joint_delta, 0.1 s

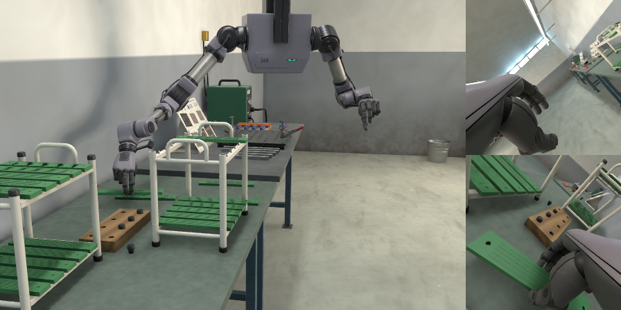R joints 13 41 58 55 -43 -23, 481 -625 63, 1 0 -100, 100 -9 1, 37, tips 15 17 124, 22 68 126, 5 68 125, -12 43 56, -28 40 51. L joints -36 27 136 7 -21 12, 393 284 272, 62 -11 -78, -74 24 -63, 43, tips 15 -18 124, 23 -76 126, 5 -75 126, -11 -40 66, -27 -38 60. Torso joints 598. Base. Camera 2190 -466 556, -97 12 -21, 12 99 0

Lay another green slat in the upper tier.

R463537584495470570485t502522496i499488497m500489496r500500500l500500500 L500499500501500498499t500500500i500500500m500500500r500499499l500500499 B500500500
